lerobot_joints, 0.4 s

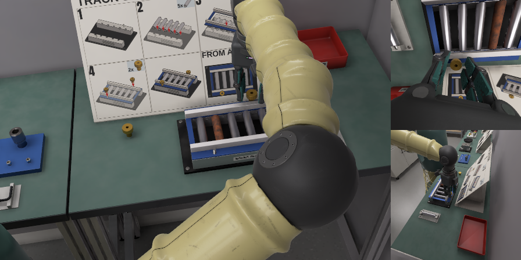R joints 125 18 61 87 124 77 19, 781 28 937, 1 0 -100, -62 79 -1, 35. Torso joints 430. Camera 219 -543 1700, 38 55 -74, 77 -63 -7
{"j1.pos": 125.2, "j2.pos": 17.9, "j3.pos": 60.6, "j4.pos": 87.4, "j5.pos": 124.4, "j6.pos": 76.8, "j7.pos": 18.8, "grip.pos": 32, "t1.pos": 429.8}

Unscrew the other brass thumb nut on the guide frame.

{"j1.pos": 125.2, "j2.pos": 17.9, "j3.pos": 60.7, "j4.pos": 87.4, "j5.pos": 124.4, "j6.pos": 76.8, "j7.pos": 18.6, "grip.pos": 0, "t1.pos": 429.8}
